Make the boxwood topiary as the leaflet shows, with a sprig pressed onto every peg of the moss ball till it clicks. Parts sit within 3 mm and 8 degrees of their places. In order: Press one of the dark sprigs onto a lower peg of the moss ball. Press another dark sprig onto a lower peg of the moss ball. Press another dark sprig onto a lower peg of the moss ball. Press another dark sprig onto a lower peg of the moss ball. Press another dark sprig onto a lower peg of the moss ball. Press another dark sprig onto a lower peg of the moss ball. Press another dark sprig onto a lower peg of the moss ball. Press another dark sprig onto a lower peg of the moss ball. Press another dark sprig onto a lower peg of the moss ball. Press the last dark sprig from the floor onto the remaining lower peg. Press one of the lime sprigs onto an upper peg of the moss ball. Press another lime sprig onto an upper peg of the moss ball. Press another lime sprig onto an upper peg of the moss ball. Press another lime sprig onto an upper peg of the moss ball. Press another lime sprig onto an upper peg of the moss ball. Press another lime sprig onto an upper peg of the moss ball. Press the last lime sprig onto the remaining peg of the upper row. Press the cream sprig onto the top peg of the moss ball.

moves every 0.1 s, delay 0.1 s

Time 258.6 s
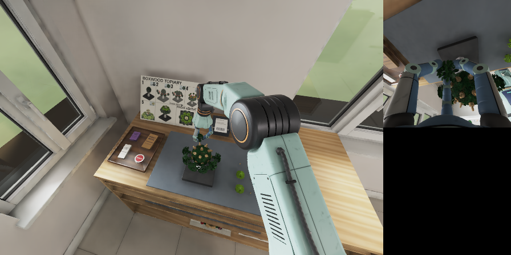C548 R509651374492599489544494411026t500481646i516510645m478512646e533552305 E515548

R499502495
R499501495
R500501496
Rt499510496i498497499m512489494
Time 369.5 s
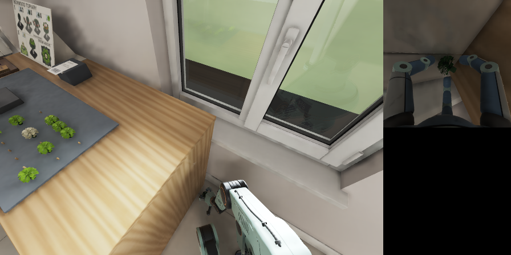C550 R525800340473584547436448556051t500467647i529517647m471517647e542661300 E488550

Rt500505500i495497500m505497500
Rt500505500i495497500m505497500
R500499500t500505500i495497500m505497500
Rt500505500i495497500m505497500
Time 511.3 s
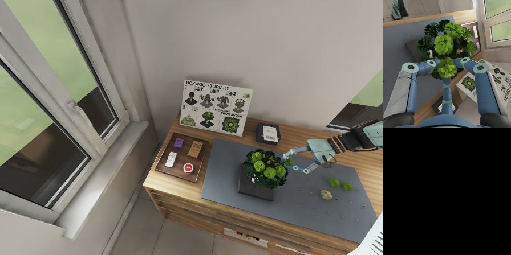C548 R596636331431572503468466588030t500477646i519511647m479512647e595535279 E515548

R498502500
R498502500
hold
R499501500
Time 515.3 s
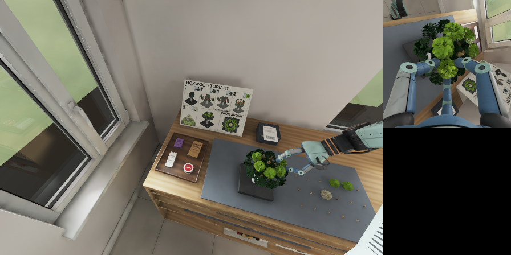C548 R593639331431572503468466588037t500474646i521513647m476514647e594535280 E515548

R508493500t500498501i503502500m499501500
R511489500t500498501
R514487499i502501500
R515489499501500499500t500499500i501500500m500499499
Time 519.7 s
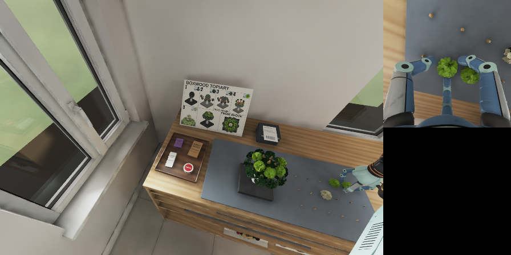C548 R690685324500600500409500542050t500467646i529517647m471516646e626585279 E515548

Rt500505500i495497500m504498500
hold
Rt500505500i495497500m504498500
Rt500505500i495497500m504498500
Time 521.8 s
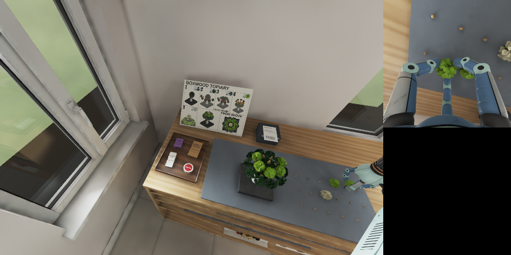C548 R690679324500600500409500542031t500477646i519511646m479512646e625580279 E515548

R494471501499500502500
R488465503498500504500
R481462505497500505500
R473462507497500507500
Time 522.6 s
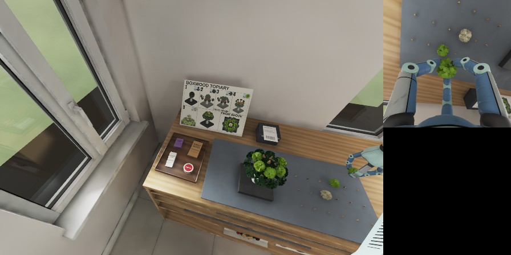C548 R672651329486599493410491542031t500477646i519511646m479512646e616561281 E515548

R460479510495499509500
R459481510494498510500
R458482511494498510500
R457484512494497509500
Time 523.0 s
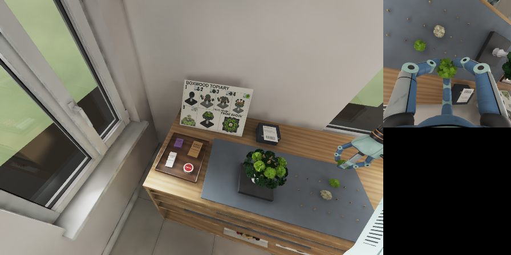C548 R654642333474595484411482541031t500477646i519511646m479512646e610557285 E515548

R456485511493497509500
R455487511493497509500
R455489511493496509500
R456492510493496508500
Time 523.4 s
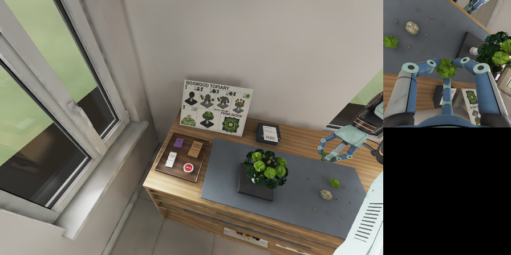C548 R635635337464589474411475539031t500477646i519511646m479512646e603556290 E515548

R455494511493496508500
R454494511493495507500
R454495511492494507500
R453497511492494507500
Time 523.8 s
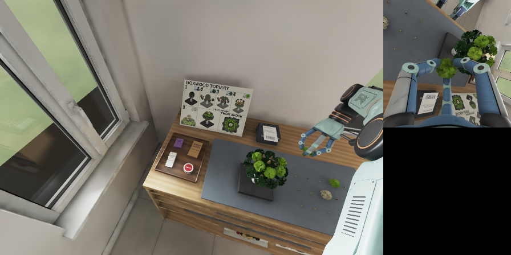C548 R615632342457582462411470536030t500477646i519511646m479512646e595557296 E515548

R455501510493494506500
R461503507494495505500
R467506504495496504500
R477508501497497502500
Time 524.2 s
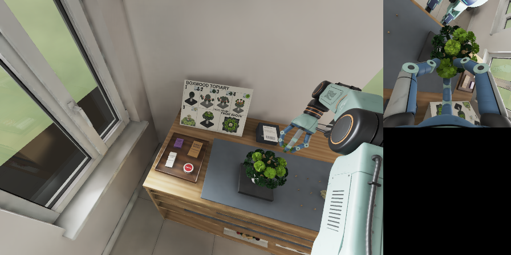C548 R596632345455574450411467531030t500477646i519511646m479512646e588560302 E515548

R486508498
R494505498500500501500
hold
hold
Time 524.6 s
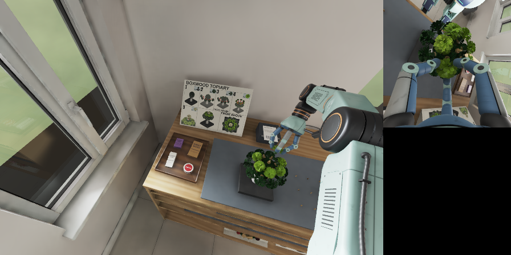C548 R591635344454572448411466530030t500477646i519511646m479512646e586560303 E515548

hold
R499501500t500508497i491494496m509495496
R499502498i490494496m510494496
R498503497
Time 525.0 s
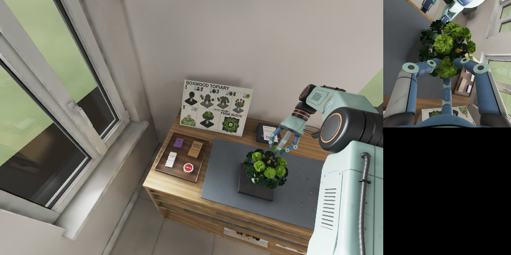C548 R591635344454572448411466530030t500477646i519511646m479512646e586560303 E515548

R498503497t500508497
R498503498
R499502499
R499502499
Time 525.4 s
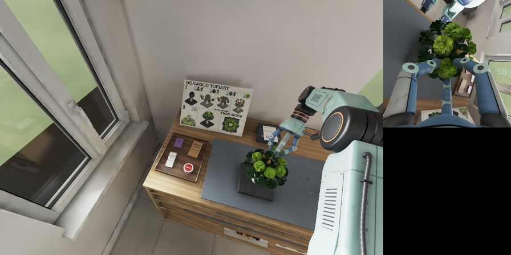C548 R590636343454572448411466530030t500477646i519511646m479512646e586559302 E515548

R499502498
R499502499
R499501499
R499501499
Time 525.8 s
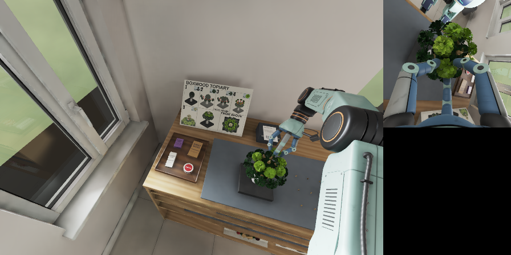C548 R590637343454572448411466530030t500477646i519511646m479512646e586558302 E515548

R499501499
hold
R499501499
R499502499
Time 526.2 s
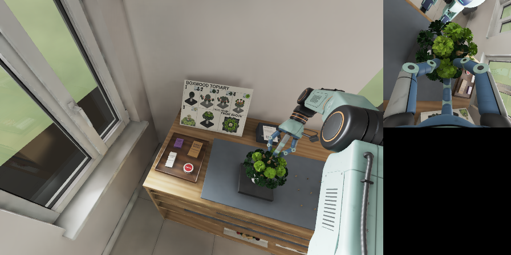C548 R589638342454572448411466530030t500477646i519511646m479512646e585558302 E515548

hold
R499501499
R499501498
hold
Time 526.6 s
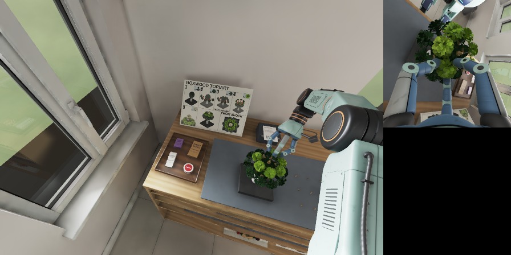C548 R589638342454572448411466530030t500477646i519511646m479512646e585558302 E515548

R500501499t500507497i492495496m508495497
R499502498t500508497i491494496m509495497
R499502498t500506498i493496497m506496498
R499502498i493495497m507496498
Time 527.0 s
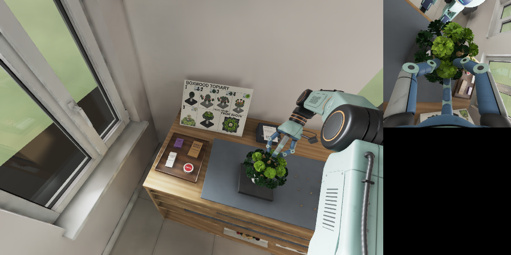C548 R588639341454572448411466530030t500478646i519511646m478512646e585557302 E515548

Rt500507497i492495496m508495496
R499502499t500508497i491494496m510494496
R499502498i490493496
R499502498
R499502498499499500500
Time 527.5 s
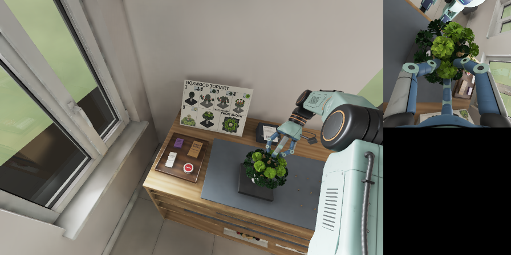C548 R588639341454572448411466530030t500478646i519512646m478513646e585557302 E515548

R500500500500500500500
hold
hold
hold
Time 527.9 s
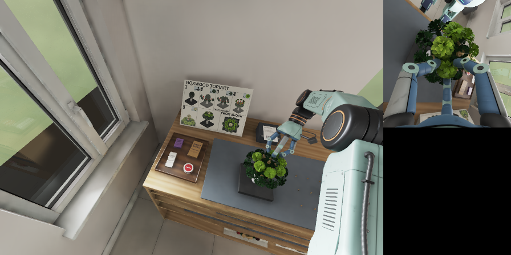C548 R588639341454572448411466530030t500478646i519511647m478512646e585557302 E515548

hold
hold
Rt500505498i493495497m508496497
Rt500502499i498499499m502499499
Rt500499500i501501500m499501500
Rt500498500i502501500m498501500
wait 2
Rt500497500i503501500m497501500
Rt500497500
R501499502t500497500i504502500m499500500
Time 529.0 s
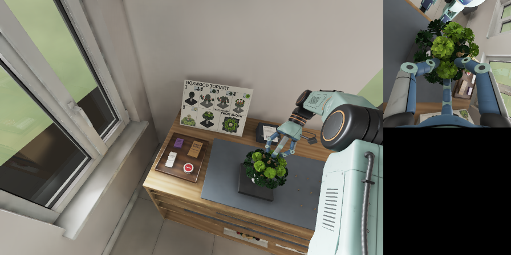C548 R588639341454572448411466530037t500474646i522513647m475514646e585557302 E515548

R502496504t500498500
R504493505m501500501
R507489508t500499501
R509487509
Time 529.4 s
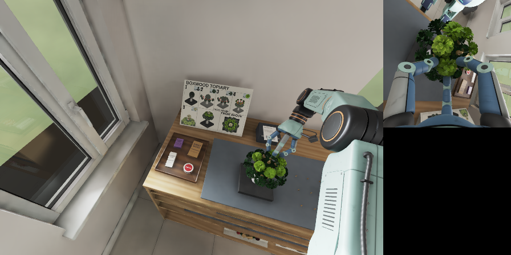C548 R590637343454572448411466530042t500472646i525515647m475514647e586559302 E515548

R510486507501500500500
R509487505502500500500t500499500
R505492502
hold
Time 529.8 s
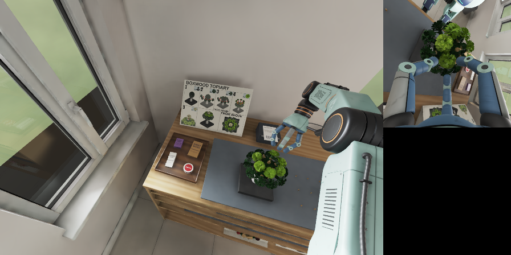C548 R593631346455573450411465530042t500471647i525515647m475514647e587560302 E515548

hold
R503499500501500500500
R515492499504499499500
R528485497508499498500
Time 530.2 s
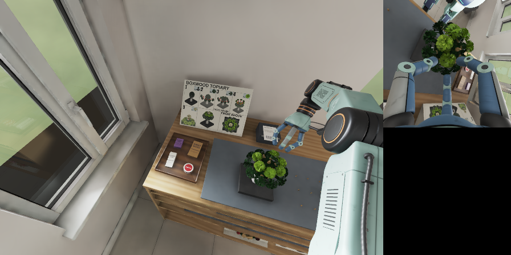C548 R596630346455575451411465528043t500470647i525515647m475514647e588559301 E515548

R538484495512499497500
R543488493514499495500
R544493491514498494500
R544497491513498494500
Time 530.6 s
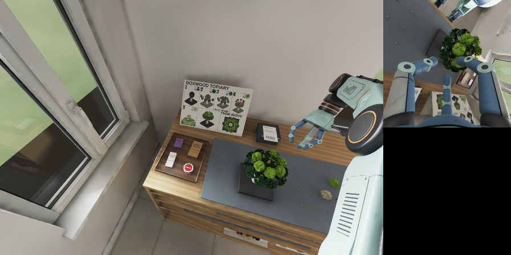C548 R614625344461585466408466520043t500470647i525515647m475514647e594551294 E515548

R544502490512497494500
R544506489511497493500i501500500m499501500
R544509489510497492500
R543511489509496492500t500499500
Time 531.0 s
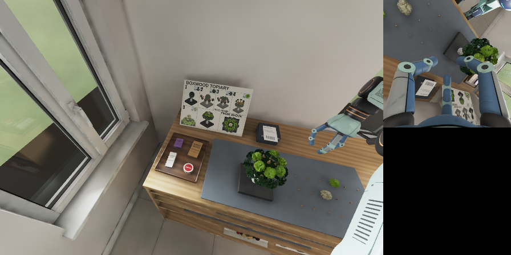C548 R634627339470593480405472511044t500470647i526515647m474515647e600547287 E515548

R541514489508496492500
R541518489508496492500t500499500i501501500m499500500
R539521489507496492500
R537523490506496492500t500499500i501501500
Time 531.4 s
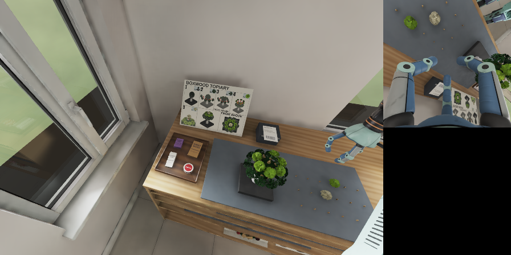C548 R652635335482598489402482502045t500469647i527515647m474515647e605547282 E515548

R535526490505496493500
R534530490505496493500t500499500i501501500m499501500
R532533491505497493500
R528534492504497493500t500499500m498501500
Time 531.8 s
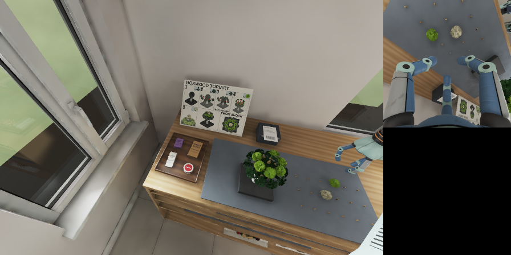C548 R667648331491600496400491496048t500468647i528516647m473516647e612553280 E515548

R524538493503497494500i501500500
R520541494502498495500
R514540497502498496500
R510537498
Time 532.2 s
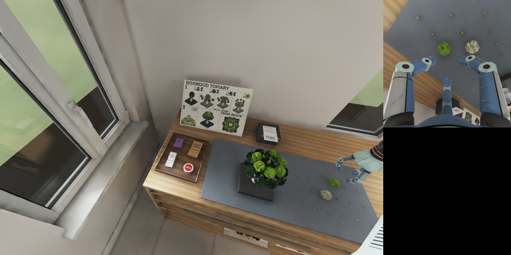C548 R676664328498600499400498491050t500467647i528516647m471516647e617562281 E515548

R505529498501500498500
R502521499
R500511500
hold
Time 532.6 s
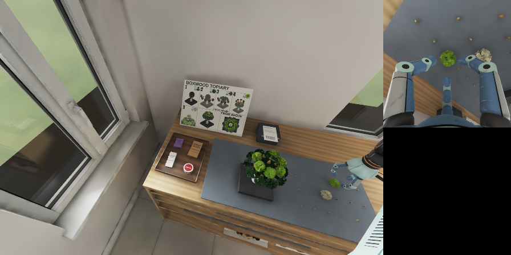C548 R677674328500600500400500491050t500467647i528516647m471516647e619567282 E515548

R500500500
hold
hold
R499506500
R498513500
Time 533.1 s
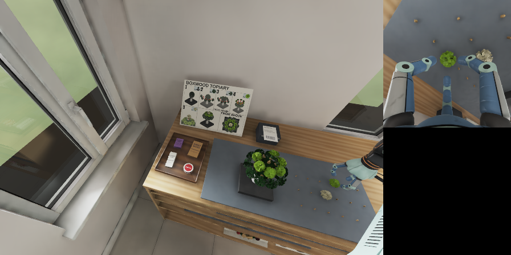C548 R677675328500600500400500491050t500467647i528516647m471516647e619567282 E515548

R498516500
R499516500
R500515500
R501513501
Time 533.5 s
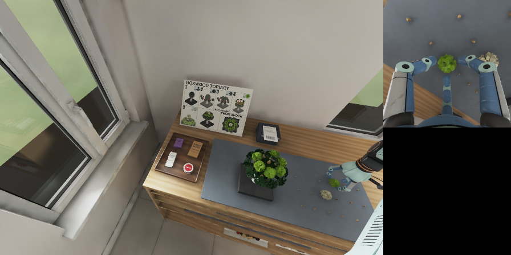C548 R677682328500600500400500491050t500467647i528516647m471516647e620572283 E515548

R500509501
R500506500
R500503500
hold
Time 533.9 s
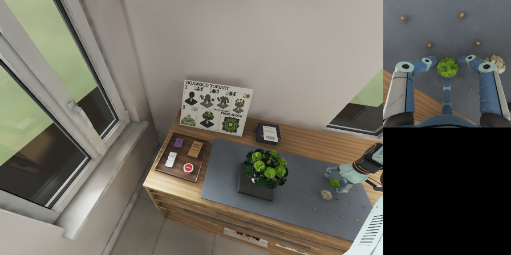C548 R677685328500600500400500491050t500467647i528516647m471516647e620574283 E515548

hold
Rt500506500i495497500m506497500
hold
Rt500506500i495497500m506497500
Rt500506499i495497499m506496499
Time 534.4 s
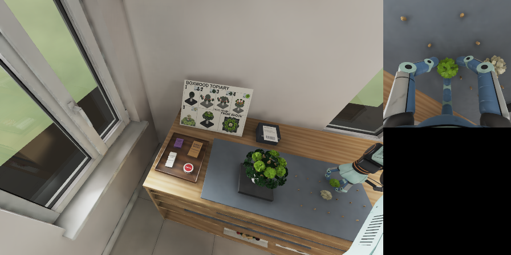C548 R677685328500600500400500491038t500473647i524514647m477514647e620574283 E515548

Rt500506500i495497500m506496500
Rt500505500i495497500m506497500
Rt500501499i498499499m503498498
Rt500504498i494497497m507496496
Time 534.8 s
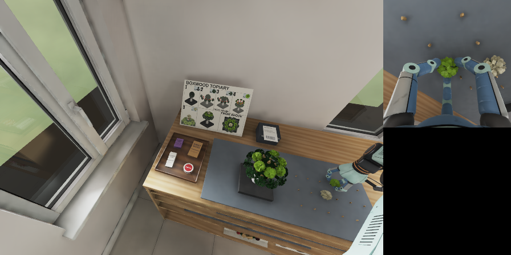C548 R677685328500600500400500491032t500477647i522512647m479512648e620574283 E515548

hold
hold
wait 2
R500498500
R500496500
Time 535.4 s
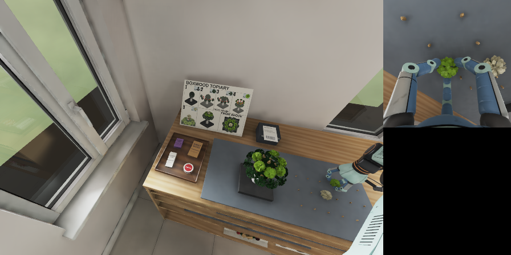C548 R677685328500600500400500491031t500477646i521512647m480512647e620574283 E515548

R500492500
R500489500
R500486500
R500484500
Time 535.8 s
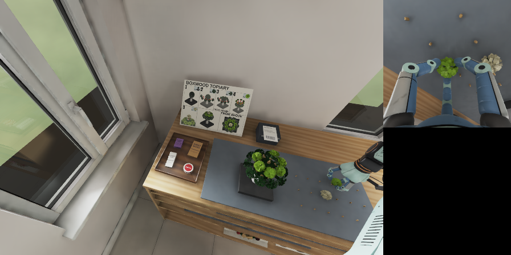C548 R677681328500600500400500491031t500477646i521512647m480512647e620571282 E515548

R499478500499499500500
R496472500499499501500
R491464502498499502500
R485460504498498502500
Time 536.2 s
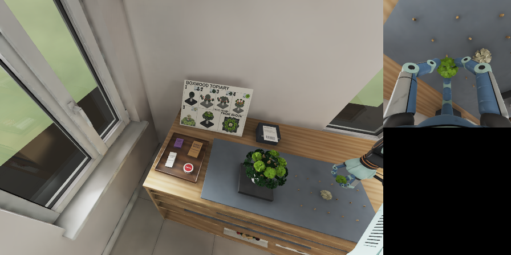C548 R676670328500600499400499490031t500477646i521512647m480512647e617563281 E515548

R480458505497497502500
R477461504496497503500t500505498i493497497m508496497
R475463505495496504500t500506498i492496497m508495497
R473465506495495504500m509495496
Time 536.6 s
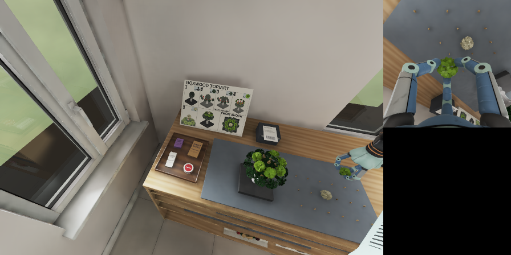C548 R667652330497600494401496486031t500477646i521512646m480512647e610551281 E515548

R470467508494495503500
R467469508494495503500
R465472508494494504500
R464474508493494504500
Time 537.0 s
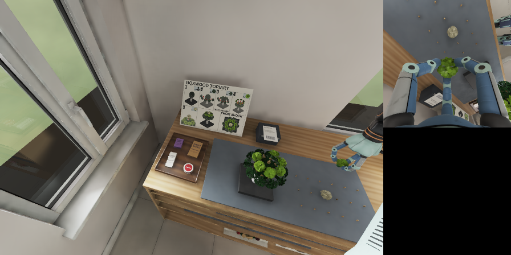C548 R653638333493599486403490479031t500477646i521512646m480512647e602544283 E515548

R463476509492494503500
R462478510492493503500
R459480511492492503500
R458484511492492503500
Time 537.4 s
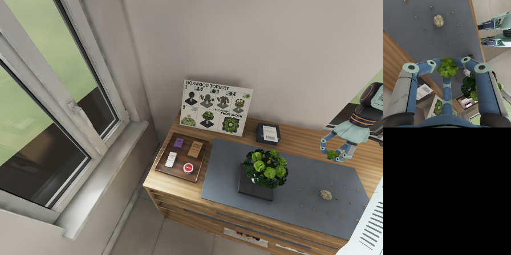C548 R637628336491596474406484471030t500477646i521512646m480512647e593540286 E515548

R458486511491493502500
R457488511490492502500
R456491511490491502500t500505498i492497497m507495497
R455493511490491501500i493497497m506496497
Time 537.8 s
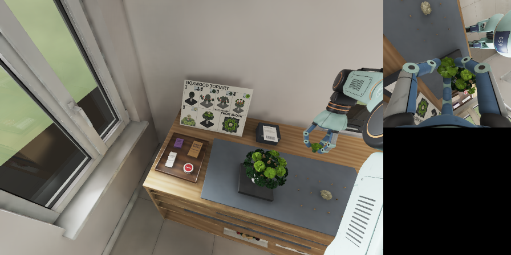C548 R618622341493592461410477462030t500477646i521512646m480512647e583541292 E515548

R456497511490492500500i492497497m507495497
R456501512489492500500i494497497m507496497
R455505512489491499500t500504498i495497498m506496498
R456509511489491499500i494497498m507496498
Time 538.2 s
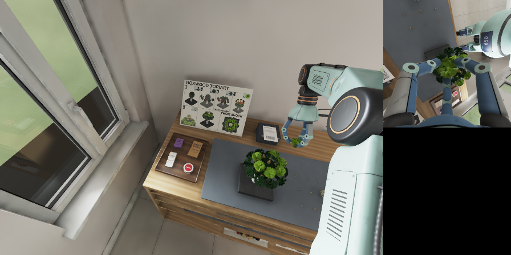C548 R599621345499584446416471455031t500477646i521512646m479511647e573546300 E515548

R456514510489492498500i495497498m506496498
R459519510490493497500
R467522508492494497500
R478522504494496498500
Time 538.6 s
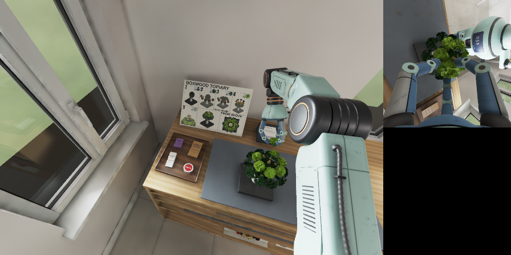C548 R581627349510575435420467450031t500477646i521512646m479511647e563557308 E515548

R487520499
R495515496499499500500
R499508497
R500502499
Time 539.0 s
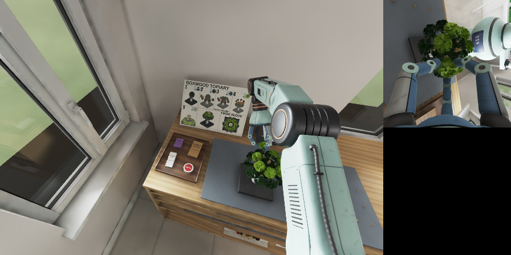C548 R576635349513572432421466449031t500477646i521512646m479511647e560561310 E515548

hold
hold
hold
R501501500t500505498i493497497m508496496
R502503499
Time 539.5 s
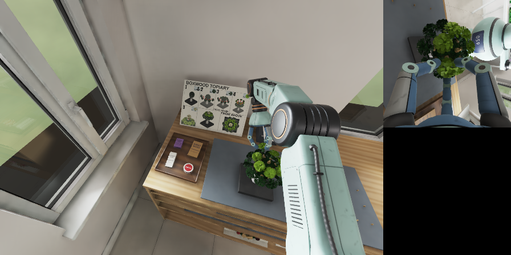C548 R576635349513572432421466449031t500477646i521512646m480511647e560561310 E515548

R502504498t500506498
R502503497
R501502497
R500502498
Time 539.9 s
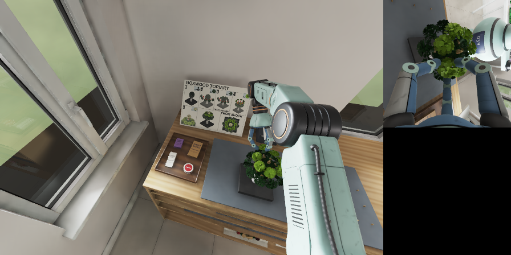C548 R577636348513572432421465449030t500478646i521512646m480512646e561560310 E515548

R500502498
hold
R501501499
R501502499
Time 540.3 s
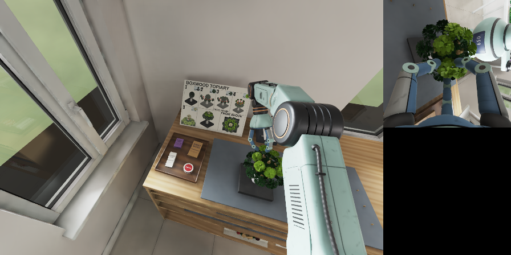C548 R577637347513572432421466449030t500478646i521512646m480512646e561560309 E515548

R500502498
R500501498
R500501498
hold
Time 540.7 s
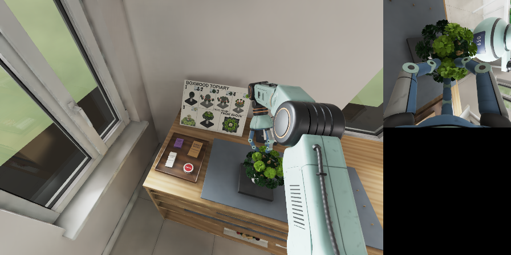C548 R577638346513572432421466449030t500478646i521512646m480512646e561559309 E515548

R500501499
R500502498
hold
R500501498i492496497m508495497
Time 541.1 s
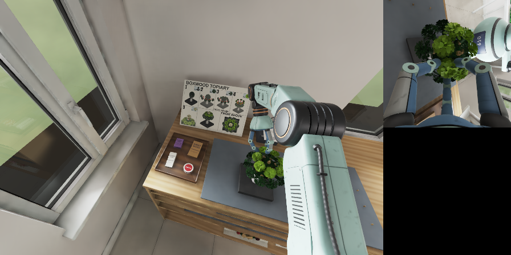C548 R577638346513572432421466449031t500478646i521512646m480512646e561559309 E515548

R501501498i493496497
R501501498i492496497
Rt500507498i492495497m510495497
R500501498t500508497i491494496m511494496
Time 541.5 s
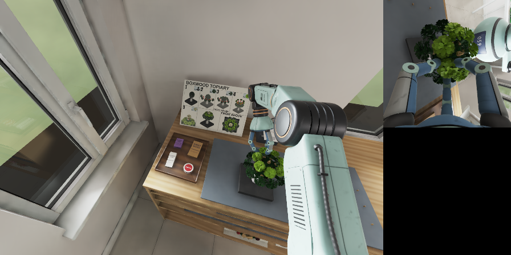C548 R577639345513572432421466449030t500478646i520512646m479511646e561558309 E515548

Ri490494496m512494495
R501501498
R501501498
R501502498
